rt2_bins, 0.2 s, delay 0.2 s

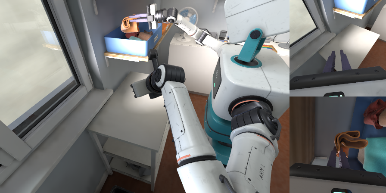R 678 -344 1317, 99 1 -12, -12 0 -99, 10. L 445 144 1166, 55 -49 -67, -66 -75 0, 20. Base. Camera 254 578 1545, 27 -70 -66, -94 -34 -2

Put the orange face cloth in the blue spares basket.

0 132 121 116 128 148 129 244 128 128 128 128 128 128 215 128 128 128
